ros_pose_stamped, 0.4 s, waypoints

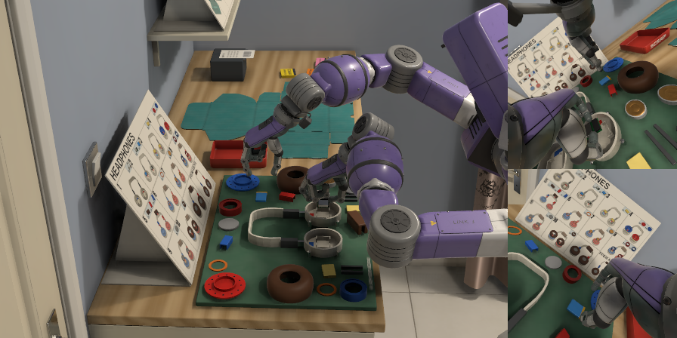R 667 -143 89, 0 0 -100, 100 6 0, 28, tips 15 17 124, 15 76 126, 6 44 74, -10 40 66. L 519 -56 50, 0 0 -100, -100 2 0, 11, tips 18 -28 106, 18 -65 108, 6 -44 65, -10 -41 58. Base. Camera 537 1467 988, 8 -87 -48, -100 -8 -3
right_pose: {position: {x: 0.6669, y: -0.1432, z: 0.0886}, orientation: {x: 0.687, y: 0.726, z: 0.001, w: 0.001}}
right_gripper: {position: 0.0278}
right_thumb: {thumb_x: 0.0148, thumb_y: 0.0171, thumb_z: 0.1239}
right_index: {index_x: 0.0149, index_y: 0.0763, index_z: 0.1257}
right_middle: {middle_x: 0.0060, middle_y: 0.0436, middle_z: 0.0742}
right_ring: {ring_x: -0.0101, ring_y: 0.0402, ring_z: 0.0657}
left_pose: {position: {x: 0.5186, y: -0.0559, z: 0.0501}, orientation: {x: -0.699, y: 0.715, z: 0.001, w: 0.002}}
left_gripper: {position: 0.0110}
left_thumb: {thumb_x: 0.0176, thumb_y: -0.0284, thumb_z: 0.1062}
left_index: {index_x: 0.0179, index_y: -0.0652, index_z: 0.1078}
left_middle: {middle_x: 0.0061, middle_y: -0.0435, middle_z: 0.0646}
left_ring: {ring_x: -0.0100, ring_y: -0.0414, ring_z: 0.0578}
base: {forward: 0.0000, left: 0.0000, turn_left: 0.000}

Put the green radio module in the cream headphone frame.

right_pose: {position: {x: 0.6668, y: -0.1435, z: 0.0888}, orientation: {x: 0.687, y: 0.726, z: 0.001, w: 0.000}}
right_gripper: {position: 0.0280}
right_thumb: {thumb_x: 0.0148, thumb_y: 0.0170, thumb_z: 0.1239}
right_index: {index_x: 0.0154, index_y: 0.0764, index_z: 0.1249}
right_middle: {middle_x: 0.0060, middle_y: 0.0430, middle_z: 0.0742}
right_ring: {ring_x: -0.0093, ring_y: 0.0403, ring_z: 0.0658}
left_pose: {position: {x: 0.5193, y: -0.0583, z: 0.0371}, orientation: {x: -0.707, y: 0.707, z: 0.000, w: 0.000}}
left_gripper: {position: 0.0000}
left_thumb: {thumb_x: 0.0180, thumb_y: -0.0302, thumb_z: 0.1050}
left_index: {index_x: 0.0184, index_y: -0.0617, index_z: 0.1066}
left_middle: {middle_x: 0.0061, middle_y: -0.0435, middle_z: 0.0645}
left_ring: {ring_x: -0.0099, ring_y: -0.0415, ring_z: 0.0577}
base: {forward: 0.0000, left: 0.0001, turn_left: 0.000}
